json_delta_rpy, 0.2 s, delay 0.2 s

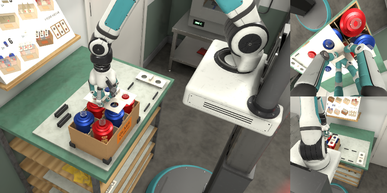R 481 189 233, -1 0 -100, 100 0 -1, 9, tips 0 -14 147, 35 -11 147, 7 10 147, -7 10 147, -35 -11 147. Base. Camera 42 810 967, 28 -67 -69, -89 -44 6

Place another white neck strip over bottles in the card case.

{"arm": {"position": {"x": -0.1, "y": -0.7, "z": -11.3}, "grip": 0.00}}
